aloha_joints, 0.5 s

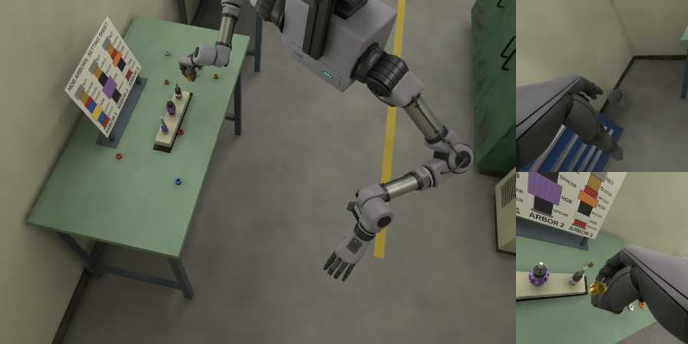R joints -54 56 119 4 -80 134, 177 -549 216, 0 0 -100, -5 -100 0, 25, tips 14 25 124, 22 64 126, 5 66 125, -12 43 55, -28 40 51. L joints -24 56 122 30 -53 33, 407 432 305, 0 0 -100, -100 0 0, 96, tips 15 12 123, 26 -105 124, 5 -106 125, -16 -106 122, -40 -102 103. Torso joints 738. Base. Camera 962 527 1677, -38 -32 -87, -68 73 3
[-0.411, 0.970, 2.124, 0.528, -0.934, 0.570, 1.00, 0.015, 0.012, 0.123, 0.026, -0.105, 0.124, 0.005, -0.106, 0.125, -0.016, -0.106, 0.122, -0.040, -0.102, 0.103, -0.944, 0.982, 2.081, 0.074, -1.395, 2.339, 0.26, 0.014, 0.025, 0.124, 0.022, 0.064, 0.126, 0.005, 0.066, 0.125, -0.012, 0.043, 0.055, -0.028, 0.040, 0.051, 0.738, 0.000, 0.000, 0.000]

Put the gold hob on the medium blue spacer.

[-0.417, 0.977, 2.125, 0.527, -0.928, 0.576, 1.00, 0.015, 0.012, 0.123, 0.026, -0.105, 0.124, 0.005, -0.106, 0.125, -0.016, -0.106, 0.122, -0.040, -0.102, 0.103, -0.944, 0.979, 2.082, 0.073, -1.396, 2.337, 0.10, 0.016, 0.042, 0.120, 0.021, 0.055, 0.123, 0.005, 0.058, 0.122, -0.012, 0.042, 0.056, -0.027, 0.040, 0.051, 0.738, 0.058, -0.018, 0.209]
